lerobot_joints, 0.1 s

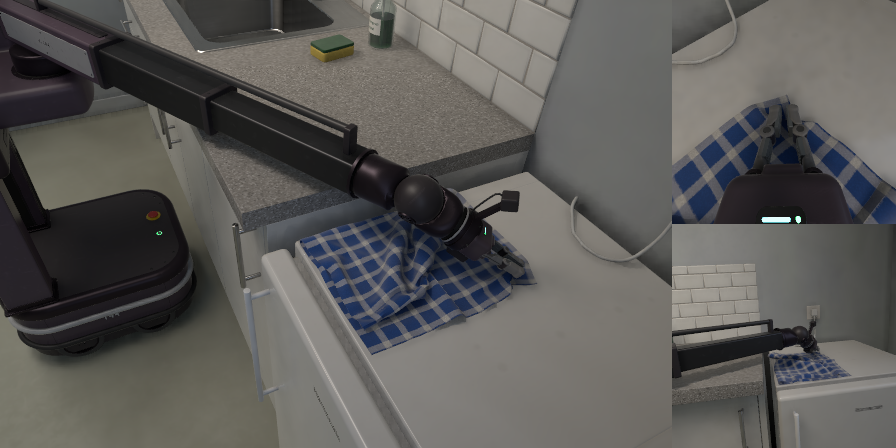R joints 63 296 296 33 -38 140, 671 -1060 878, 66 -55 -51, -63 -77 0, 6. Torso joints 479. Camera 152 -1450 1473, 34 67 -66, 90 -43 3
{"j1.pos": 62.7, "j2.pos": 296.5, "j3.pos": 296.5, "j4.pos": 33.4, "j5.pos": -37.9, "j6.pos": 139.9, "grip.pos": 9, "t1.pos": 478.5}

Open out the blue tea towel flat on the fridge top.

{"j1.pos": 61.1, "j2.pos": 301.8, "j3.pos": 301.8, "j4.pos": 20.5, "j5.pos": -36.7, "j6.pos": 155.0, "grip.pos": 11, "t1.pos": 478.5}
